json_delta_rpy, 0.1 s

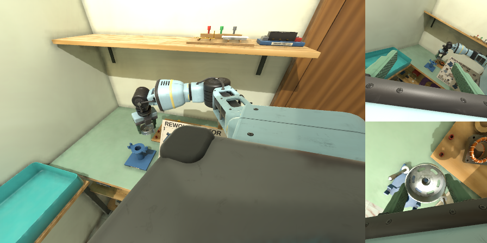R 515 -448 153, 15 -9 -98, -46 -89 1, 73. L 274 349 471, 62 -78 -7, -75 -62 21, 110. Base. Head -61 39. Camera 87 -75 630, 38 -68 -63, -87 -49 0

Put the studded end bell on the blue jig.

{"right": {"position": {"x": 0.0, "y": 20.6, "z": 1.1}, "rotation": {"roll": -0.1, "pitch": 0.0, "yaw": 0.6}, "grip": 0.57}}
